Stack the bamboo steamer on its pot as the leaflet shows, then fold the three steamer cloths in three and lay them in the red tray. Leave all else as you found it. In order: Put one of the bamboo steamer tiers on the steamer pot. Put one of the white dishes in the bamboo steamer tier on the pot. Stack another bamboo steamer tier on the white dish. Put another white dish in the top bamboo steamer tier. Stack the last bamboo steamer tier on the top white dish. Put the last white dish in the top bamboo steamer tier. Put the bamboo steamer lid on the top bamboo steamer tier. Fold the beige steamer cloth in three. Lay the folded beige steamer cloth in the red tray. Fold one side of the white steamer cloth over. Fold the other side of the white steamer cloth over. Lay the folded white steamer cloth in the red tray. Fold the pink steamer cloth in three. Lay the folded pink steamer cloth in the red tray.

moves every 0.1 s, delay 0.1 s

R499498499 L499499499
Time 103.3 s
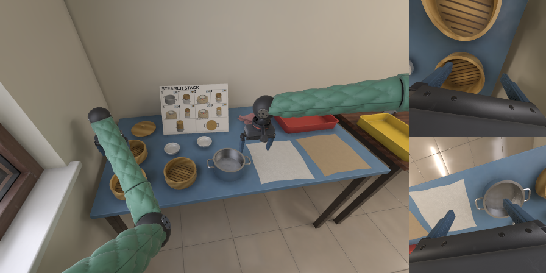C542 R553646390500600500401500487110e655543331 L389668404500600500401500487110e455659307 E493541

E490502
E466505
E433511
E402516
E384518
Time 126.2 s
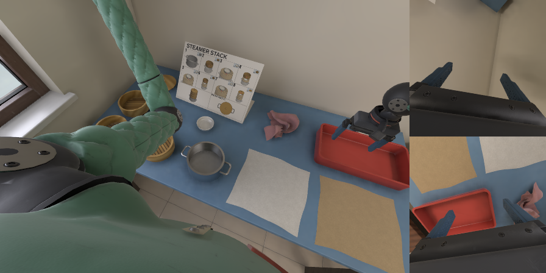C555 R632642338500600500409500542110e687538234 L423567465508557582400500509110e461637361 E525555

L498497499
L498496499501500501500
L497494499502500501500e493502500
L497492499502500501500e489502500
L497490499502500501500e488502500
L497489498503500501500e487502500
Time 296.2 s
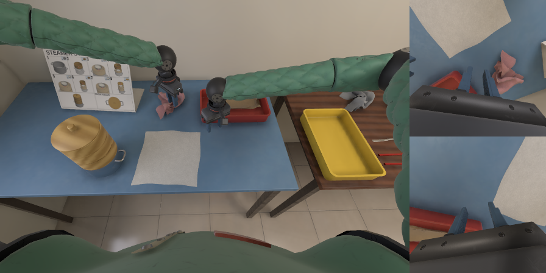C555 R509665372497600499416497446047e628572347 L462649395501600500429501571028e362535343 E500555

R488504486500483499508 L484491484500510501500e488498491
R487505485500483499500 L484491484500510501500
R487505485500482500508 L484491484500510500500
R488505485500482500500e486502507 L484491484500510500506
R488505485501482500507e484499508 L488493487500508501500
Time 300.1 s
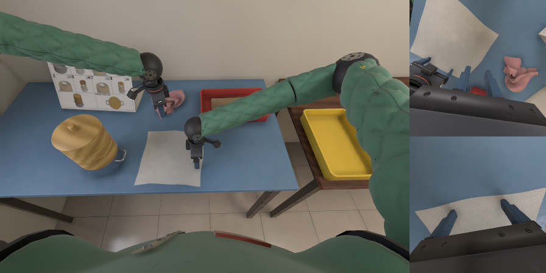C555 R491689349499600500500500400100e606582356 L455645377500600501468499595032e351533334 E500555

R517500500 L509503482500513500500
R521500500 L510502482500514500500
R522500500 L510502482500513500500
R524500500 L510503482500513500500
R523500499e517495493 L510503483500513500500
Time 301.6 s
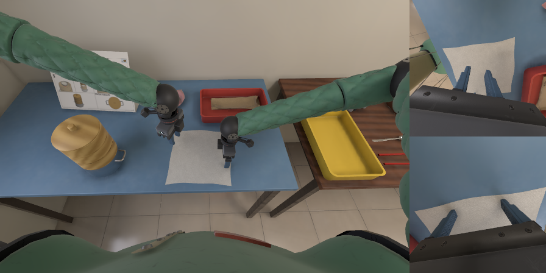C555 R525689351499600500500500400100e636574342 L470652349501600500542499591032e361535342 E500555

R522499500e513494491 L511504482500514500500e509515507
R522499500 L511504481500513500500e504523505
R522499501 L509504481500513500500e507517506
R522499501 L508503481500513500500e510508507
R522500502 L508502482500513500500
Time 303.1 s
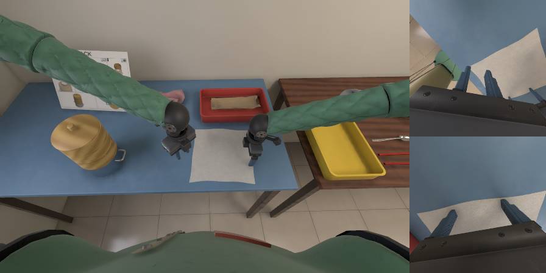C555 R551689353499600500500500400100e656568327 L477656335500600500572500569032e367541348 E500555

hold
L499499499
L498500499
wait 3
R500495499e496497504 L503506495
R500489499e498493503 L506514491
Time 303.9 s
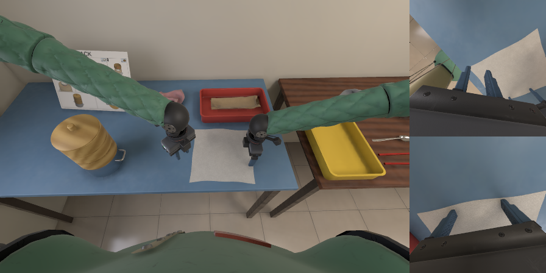C555 R551689353499600500500500400100e656568327 L477656335500600500572500569032e367542348 E500555

R500485498 L507518489
R499486494500499500493 L507519488
R497489487500494500500 L506519489
R497492481500488500500 L506519490
R498494478500485499500 L506518489
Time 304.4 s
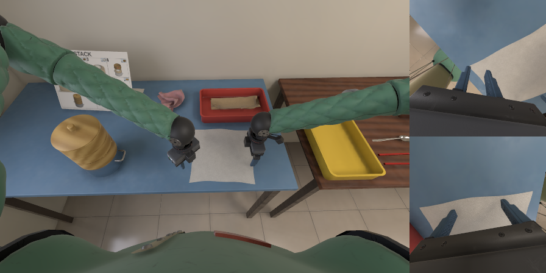C555 R550683349499600500506500400100e657565326 L481667329500600500572500569032e373551351 E500555

R498497476500484499500 L507516489
R498498474500483500500e502505497 L506516490
R498498475500483500493e505511493 L506518490
R498497474500483500500e503508495 L507519490
R498497474500483500493e501504498 L507516490
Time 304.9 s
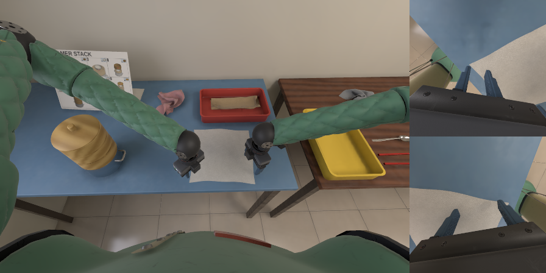C555 R549682335499600500540500409086e659567323 L486678324500600500572500569032e380563355 E500555

R499498474500483500500e502508495 L504509493
R498499476500483500493e505512492
R499498476500483500500e503508494 L499499499
R499498476500484500493
R499498485500490500500
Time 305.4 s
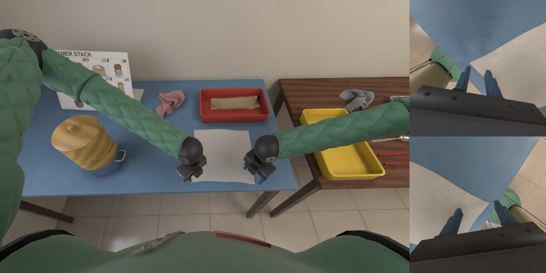C555 R549682323499600500565500424065e662570319 L487681322500600500572500569032e382566355 E500555

R499498495500497499493
hold
R499499499500500500493
hold
R500499499500500500493
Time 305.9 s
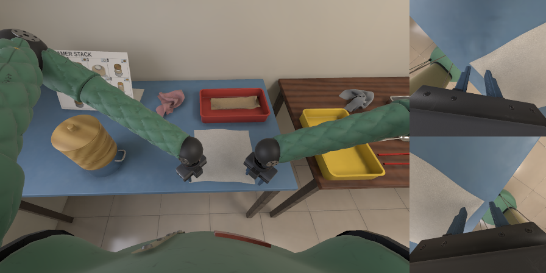C555 R549681321500600500570500428051e662570319 L487681322500600500572500569032e382566355 E500555

hold
R499499499500500500493
hold
R499499499500500500495 L499500499
R498502500 L498503499
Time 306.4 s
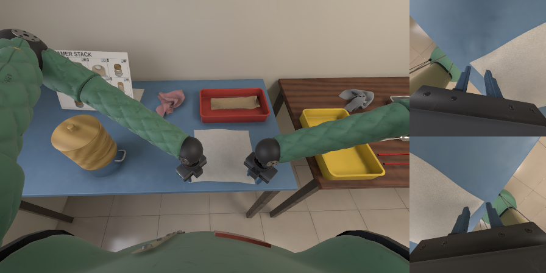C555 R549681321499600500570500428032e662570319 L487681322500600500572500569032e382566355 E500555

R498506500 L498506499
R498508500 L498507499
R498508500 L498507499
R498508500 L499507499
R498507500 L499506499e497513496
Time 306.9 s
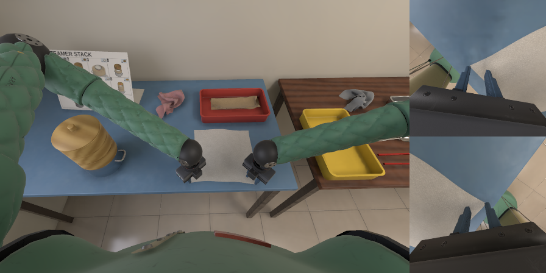C555 R549686321499600500570500428032e660572320 L486685322500600500572500569032e382569355 E500555

R498505499 L499505499e492517493
R498504499 L499505499e493517493
R499503500 L499504499
R499503499 L499504499
R500502499 L499503500
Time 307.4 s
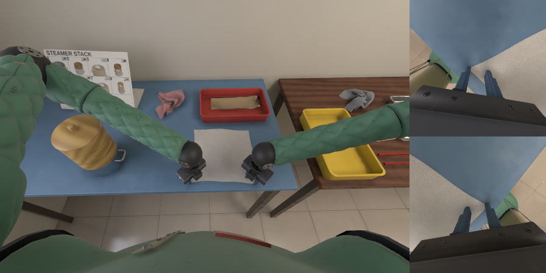C555 R549688322500600500570500428032e660574321 L486688322500600500572500569032e379575353 E500555

R500503499 L499503499
L499502499
hold
hold
R498502499500500500494 L500502500500500500494
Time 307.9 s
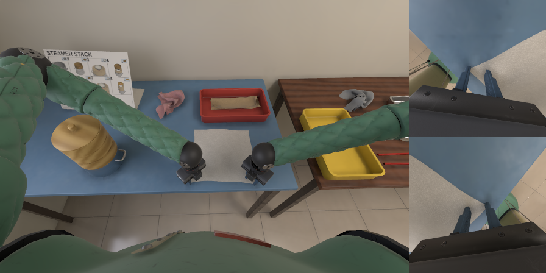C555 R549689322499600500570500428032e659575321 L486689323500600500572500569032e379576353 E500555

R497501500 L501502500
R497501500500500500493 L501501501500499500493
R497501501500500500493 L501501501500499500493
R497501502500500499496 L501501501500500500493
R497501502500500499494 L501501501500500500493
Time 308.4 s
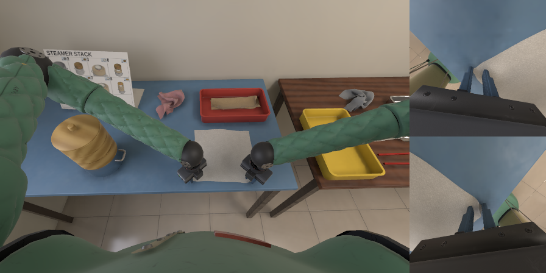C555 R547689323499600500570500428018e659575322 L487689323500600500572500570019e380576353 E500555

R497500501 L501501501
R497500500500500500496 L501501500500500500494
R497500501 L502501500
R497501501500500500497 L501501501500500500497
R497501501 L501502501
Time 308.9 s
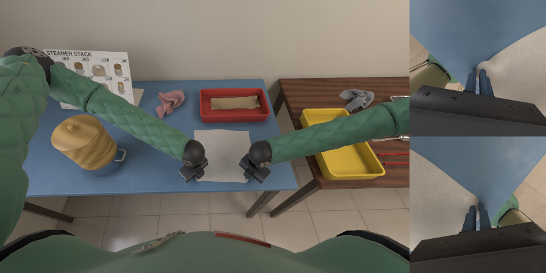C555 R546689323500600500570500428002e657575323 L488689324500600500572500569001e381576353 E500555

R498501501500501500505 L500502501500500500506
L500502501
R499502500500500500500
R499502500500500500497 L499502500501500500497
hold
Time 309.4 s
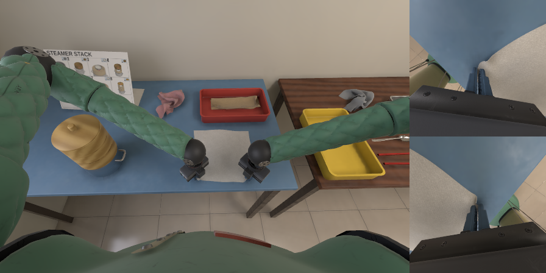C555 R546689324500600499569500428005e657575324 L489689325500600500572500569005e382576354 E500555

L498502499500500500500
hold
hold
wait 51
L498497499
L498493499500500500506
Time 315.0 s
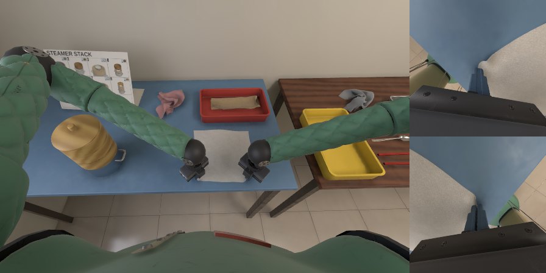C555 R546689324500600499569500428002e657575324 L489689325500600500572500569000e381576354 E500555

L498491499
L498490498500500500513
L498492496
L498494496500500500511
L497495496
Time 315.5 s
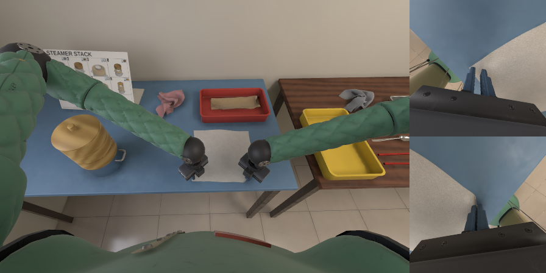C555 R546689324500600499569500428002e657575324 L488685324500600500572500569023e380573354 E500555

L496495496500500500510
L496495496
L497495496
L498496497
L499498498
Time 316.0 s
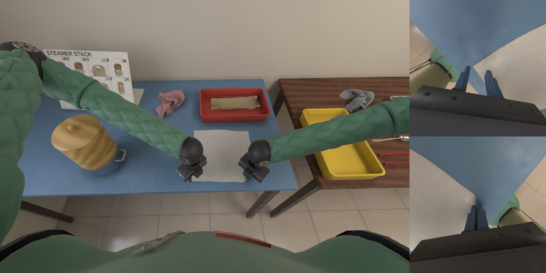C555 R546689324500600499569500428002e657575324 L487683323500600500572500569034e379572353 E500555

hold
hold
L501503500
L503506501
L503507502499500501500
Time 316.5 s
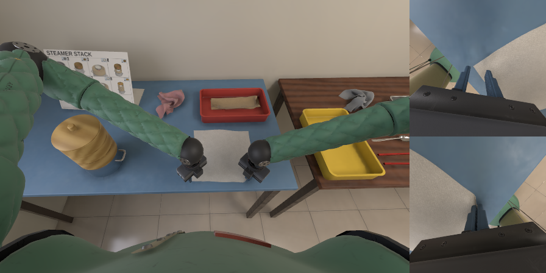C555 R546689324500600500569500428002e657575324 L487684323500600500572500569034e379573353 E500555

L503507502
L502507502
L501507501
L500505500
L499504500
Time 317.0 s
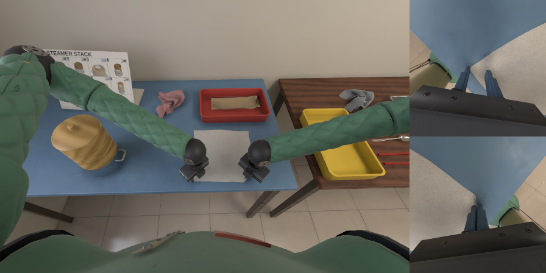C555 R546689324500600499569500428002e657575324 L489688324499600499572501569034e382575354 E500555

L499503500
L499503499
L499502499
hold
hold
L499502499499500501495
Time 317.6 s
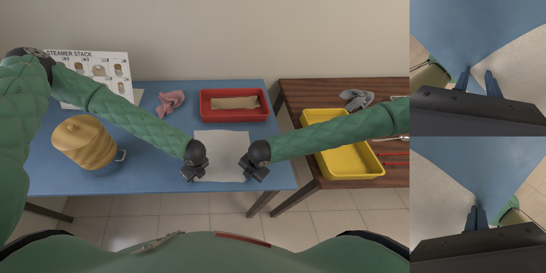C555 R546689324500600500569500428002e657575324 L489689324499600499572501569034e382576354 E500555

hold
hold
L499502499
L499502499500500500495
hold
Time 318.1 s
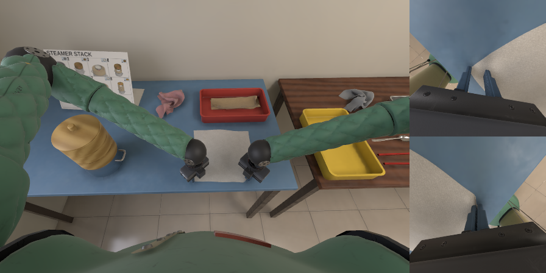C555 R546689324500600500569500428002e657575324 L489689325499600499572501569024e382576354 E500555

L499502499
hold
L499502499499500501495
L500502499
L500502499500500500500
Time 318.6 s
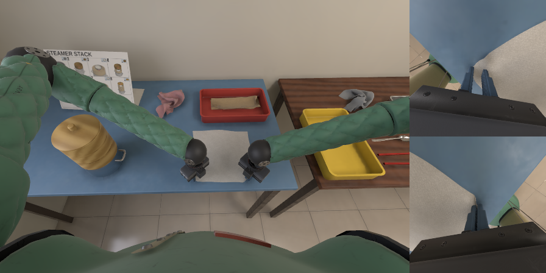C555 R546689324500600500569500428002e657575324 L489689325499600499572502569019e382576354 E500555

L499502499
L499502499500500500495
hold
hold
hold
L499502499500500501496
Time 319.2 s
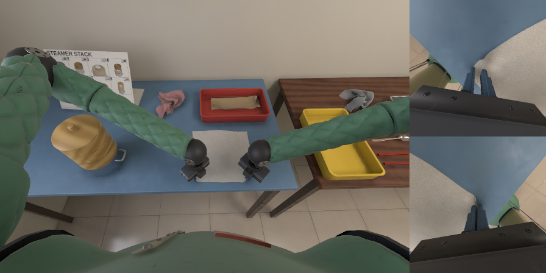C555 R546689324500600500569500428002e657575324 L489689325499600499572501569014e382576354 E500555

hold
hold
L498501499
hold
hold
L499501499500500500497
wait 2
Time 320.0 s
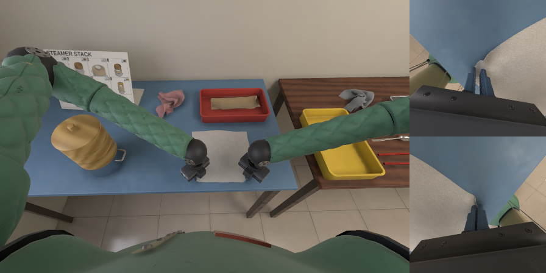C555 R546689324499600500569500428002e657575324 L489689325499600499572501569005e382576354 E500555

hold
L499501499500500500497
hold
hold
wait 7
L498497499
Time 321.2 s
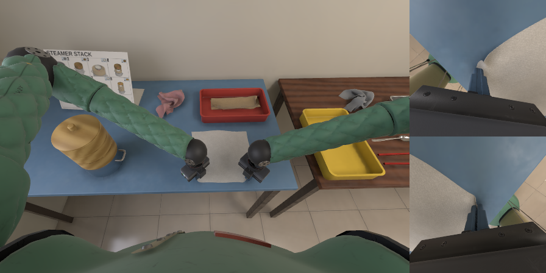C555 R546689324500600500569500428002e657575324 L489689325499600499572501569000e382576354 E500555

L498493499500500500507e501492502
L499491499e500491502
L500491499500500500515
L500492499
L500494500500500500512
